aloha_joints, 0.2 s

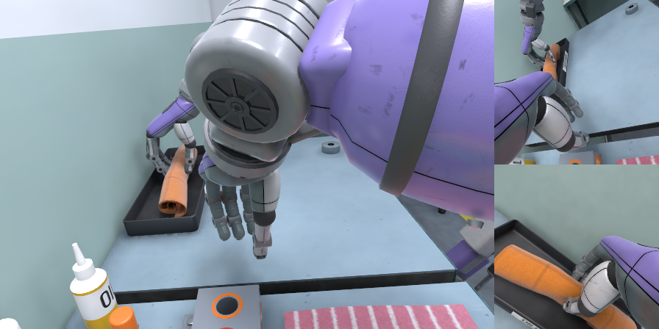R joints 97 15 -79 62 43 -59 49, 684 -38 845, 0 0 -100, 100 9 0, 24, tips 16 24 125, 21 64 126, 4 63 126, -13 61 121. L joints 74 52 -43 88 92 -72 -49, 530 235 878, 0 0 -100, -34 94 0, 24, tips 15 -28 125, 21 -66 125, 4 -66 125, -13 -67 122. Torso joints 413. Base. Camera 512 525 1096, 5 -91 -41, -100 -2 -9
[1.290, 0.912, -0.758, 1.533, 1.600, -1.264, -0.858, 0.25, 0.015, -0.028, 0.125, 0.021, -0.066, 0.125, 0.004, -0.066, 0.125, -0.013, -0.067, 0.122, 1.700, 0.265, -1.382, 1.078, 0.753, -1.022, 0.858, 0.26, 0.016, 0.024, 0.125, 0.021, 0.064, 0.126, 0.004, 0.063, 0.126, -0.013, 0.061, 0.121, 0.413, 0.000, 0.000, 0.000]

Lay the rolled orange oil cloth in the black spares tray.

[1.289, 0.913, -0.757, 1.534, 1.601, -1.263, -0.858, 0.25, 0.015, -0.028, 0.125, 0.021, -0.066, 0.125, 0.004, -0.067, 0.125, -0.013, -0.066, 0.122, 1.702, 0.264, -1.379, 1.077, 0.762, -1.031, 0.856, 0.10, 0.016, 0.043, 0.120, 0.021, 0.054, 0.123, 0.005, 0.057, 0.124, -0.012, 0.060, 0.122, 0.413, 0.000, 0.000, 0.000]
